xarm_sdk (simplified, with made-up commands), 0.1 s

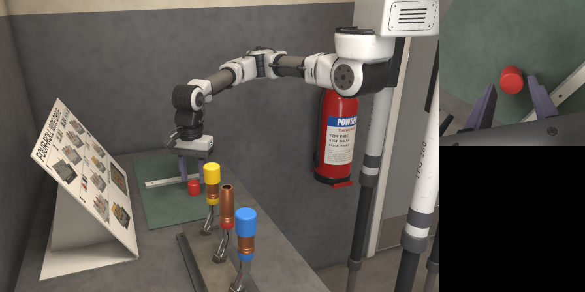R 659 16 50, 0 0 -100, 95 -31 0, 44. Base. Camera 534 868 494, 5 -92 -38, -100 -5 -3
arm.set_servo_cartesian([658.7, 16.2, 50.0, 180.0, 0.1, 72.1])
arm.set_gripper_position(339)
base.move(0.0, 0.0, 0.0)

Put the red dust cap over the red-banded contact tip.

arm.set_servo_cartesian([659.2, 16.5, 34.9, 179.9, 0.0, 72.1])
